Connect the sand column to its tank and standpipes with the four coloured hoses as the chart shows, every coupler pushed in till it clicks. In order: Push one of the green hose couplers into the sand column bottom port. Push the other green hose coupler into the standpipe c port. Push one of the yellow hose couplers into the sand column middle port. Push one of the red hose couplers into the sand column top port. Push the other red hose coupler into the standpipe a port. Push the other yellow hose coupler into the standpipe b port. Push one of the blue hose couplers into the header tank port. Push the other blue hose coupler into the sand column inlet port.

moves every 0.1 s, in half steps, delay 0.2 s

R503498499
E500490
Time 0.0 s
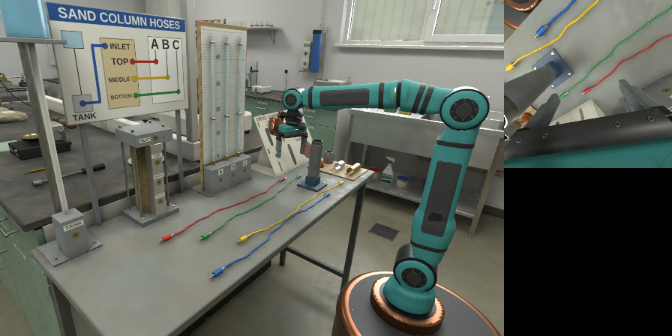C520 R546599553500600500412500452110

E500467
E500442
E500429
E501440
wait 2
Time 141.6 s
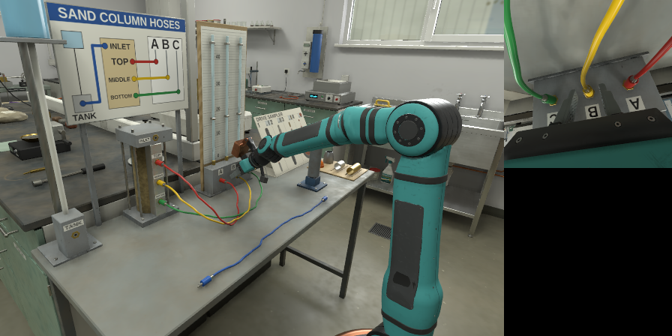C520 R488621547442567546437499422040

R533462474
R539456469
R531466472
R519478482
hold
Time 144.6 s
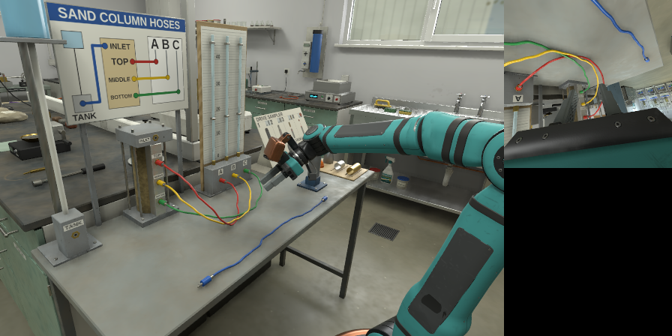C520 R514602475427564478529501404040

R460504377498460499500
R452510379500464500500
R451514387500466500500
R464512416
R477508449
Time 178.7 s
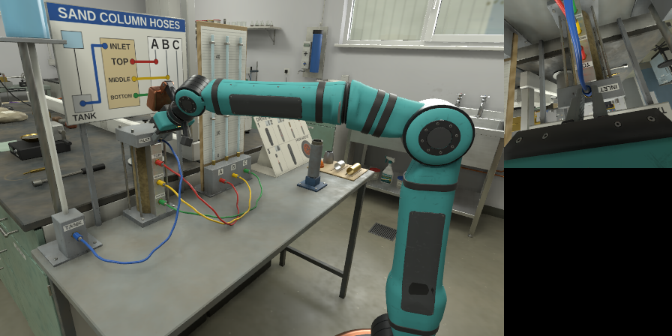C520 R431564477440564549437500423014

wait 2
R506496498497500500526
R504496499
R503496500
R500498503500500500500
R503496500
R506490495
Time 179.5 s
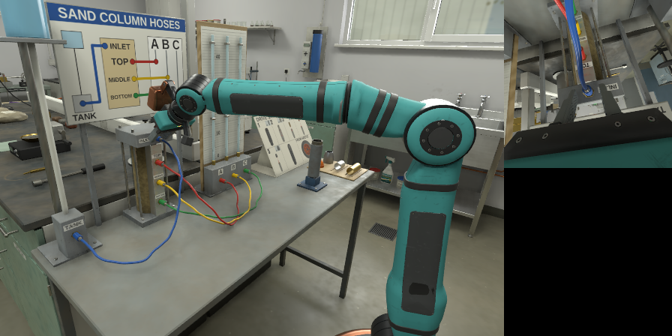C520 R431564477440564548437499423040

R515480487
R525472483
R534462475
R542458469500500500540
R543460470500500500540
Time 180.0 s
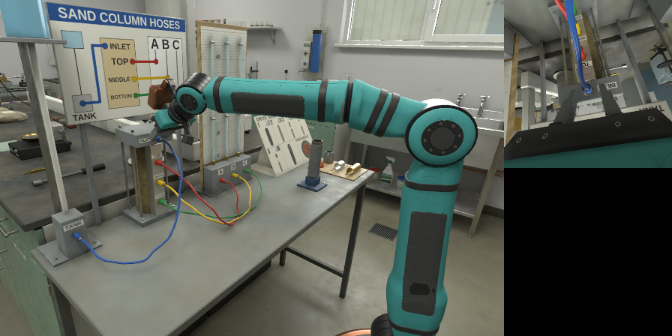C520 R432562476440564548437500423040

R544464472501500502540
R551466471503500503540
R562464465504500505528
R577464458505500506500
R589466454505500506500
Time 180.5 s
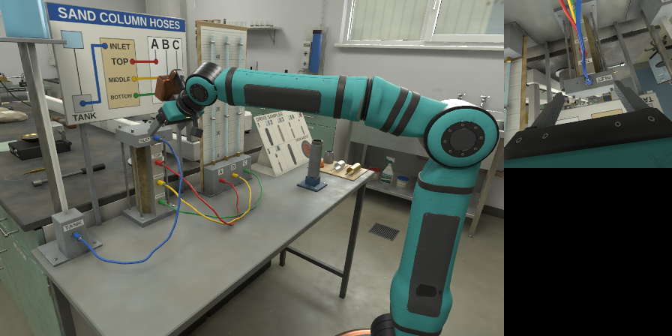C520 R440555471440563549437500423103

R597474452506500508500
R601484453506500508500
R605490455506500508500
R609494460508500509500
R612494463508500509500
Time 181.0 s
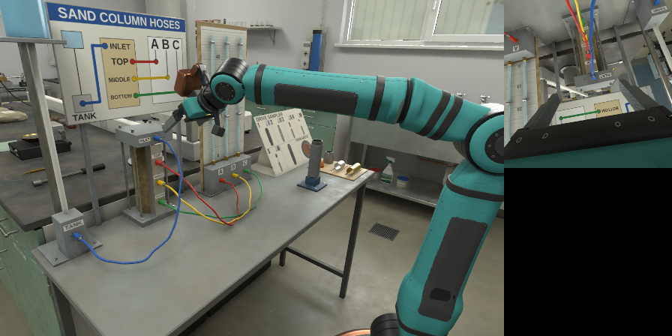C520 R457550462437558551437500423110

R613494465508500509500
R613494467508500509500
R611496471508500509500
R608496477508500509500
R600498480506500508500
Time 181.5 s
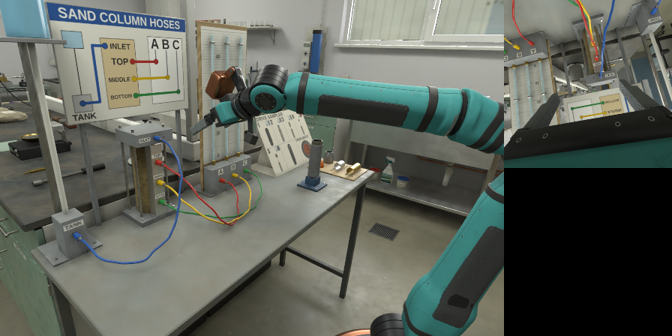C520 R478549455433552554437500422110

R584498486505500506500
R565498488504500505500
R543498493503500503500
hold
hold
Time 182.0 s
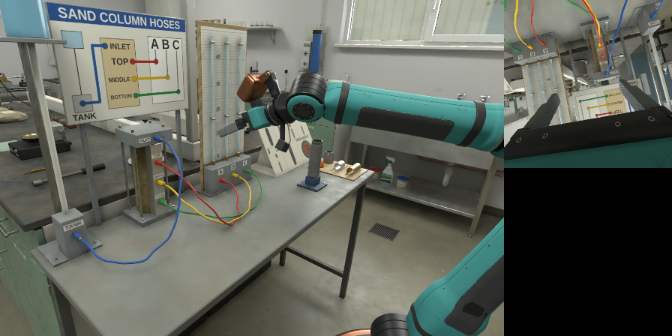C520 R493549452431546556437500422110

hold
hold
hold
hold
R500500497
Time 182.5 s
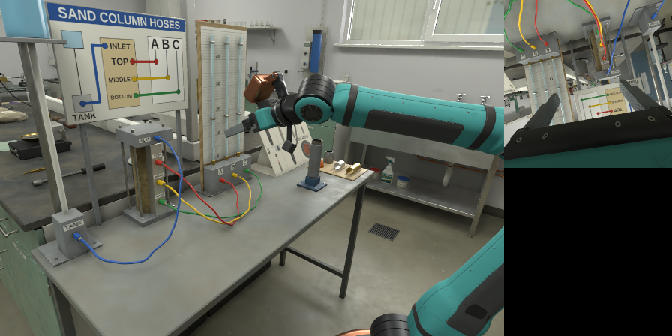C520 R496549452431546556437500422110

hold
hold
hold
hold
hold
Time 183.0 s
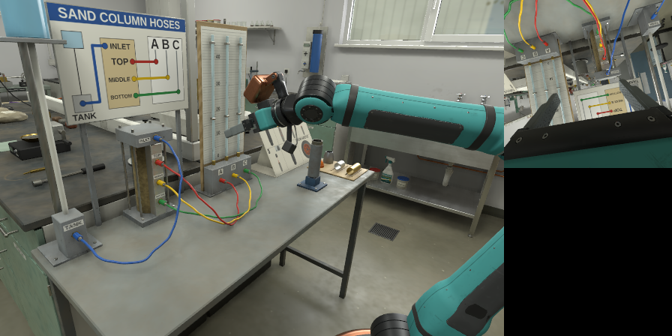C520 R496549452431546556437500422110

done
